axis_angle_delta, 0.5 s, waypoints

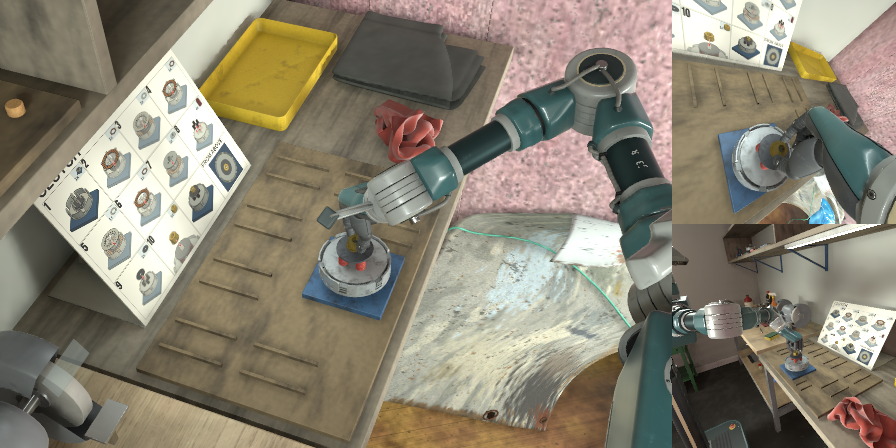R 518 -320 118, 0 0 -100, 69 -72 0, 9, tips 14 31 124, 15 66 126, 7 44 73, -10 40 65, -21 39 58. Base. Camera 246 503 1084, 24 -64 -73, -94 -35 0

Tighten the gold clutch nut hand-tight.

position: 0.1 0.2 -0.1; rotation: -0.01 0.01 -1.00 64.3; gripper: 0.0; thumb: 0.2 1.4 -0.4; index: 0.2 -1.5 -0.5; middle: 0.0 0.0 -0.6; ring: 0.0 0.0 -0.6; little: 0.1 0.1 -0.3
base: 0.0 0.0 0.0
